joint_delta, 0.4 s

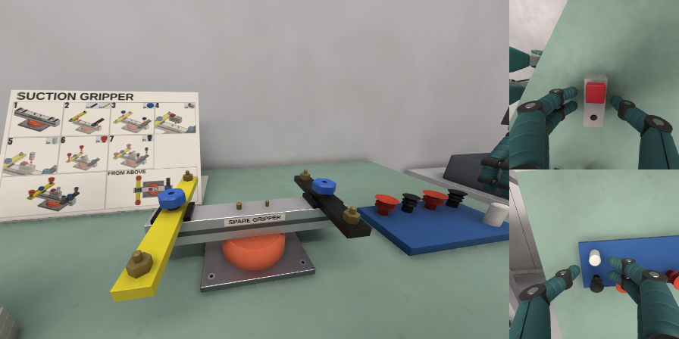R joints 54 124 -75 111 112 -59 -77, 255 -568 96, 0 0 -100, 27 96 0, 40, tips 0 -29 146, 12 28 147, -12 28 147. L joints 75 63 -74 120 -99 81 91, 379 180 27, 0 0 -100, 95 31 0, 48, tips 0 33 146, 12 -32 147, -12 -32 147. Torso joints 481. Base. Head -24 20. Camera 193 -38 226, 86 -38 -34, -41 -91 0

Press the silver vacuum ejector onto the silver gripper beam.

R495494491497497513489499t500500500i500500500m500500500 L500500500500500500500499t500498500i500502500m500502500 B500500500
